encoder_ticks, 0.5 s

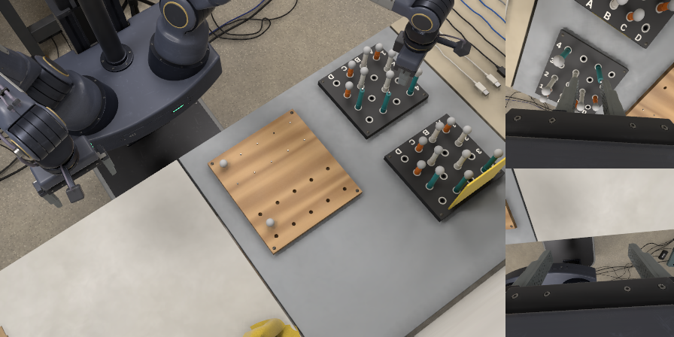R joints -11 4 4 94 -20 87 16, 384 -224 1060, 0 0 -100, 0 -100 0, 110. L joints 27 35 7 49 -23 87 3, 523 503 970, 0 0 -100, 43 -90 0, 32. Torso joints 429. Base. Camera 939 -141 2063, -36 19 -92, 56 83 -5
1927,2095,2092,3119,1824,3040,2234,110,2359,2451,2123,2611,1791,3043,2078,32,429,0,0,2048

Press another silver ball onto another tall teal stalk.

1928,2095,2092,3119,1824,3039,2234,110,2228,2427,2121,2791,1776,2944,2264,32,430,0,0,2048
